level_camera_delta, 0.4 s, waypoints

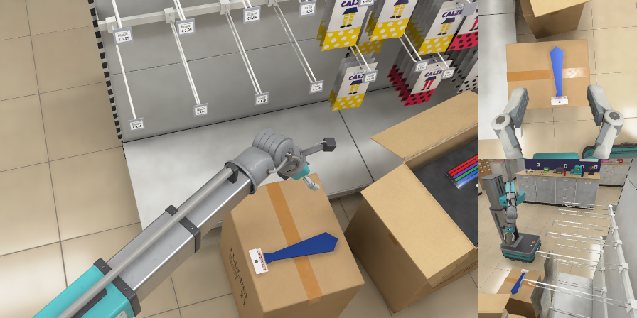R 243 1083 644, 56 81 16, 28 0 -96, 57. Camera 2102, 6 84 53, 100 -7 0

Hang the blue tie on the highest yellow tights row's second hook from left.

R500597500501500498500
